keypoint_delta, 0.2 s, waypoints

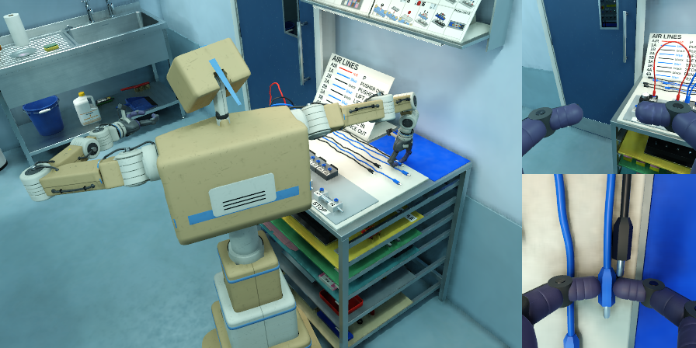R 452 1146 1587, -8 99 12, 84 0 55, 8, tips 0 -14 130, 0 11 130. L -501 785 1550, 53 9 84, 84 1 -54, 40, tips 0 29 130, 0 -28 131. Base. Camera 1157, -6 58 81, 99 10 0

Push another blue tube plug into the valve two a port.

R499492501507501505493501495t500504498i500494497 L500500500504500498496500503t500500500i500500500 B500500500
